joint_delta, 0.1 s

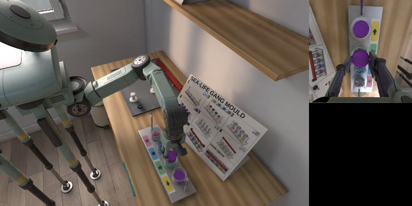R joints 0 110 83 97 69 94 -11, 537 -396 106, 0 0 -100, -100 -3 0, 46. Torso joints 616. Base. Camera 308 -754 853, 27 64 -72, 92 -40 -1

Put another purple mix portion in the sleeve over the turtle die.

R498498502503502497500494 B500500500
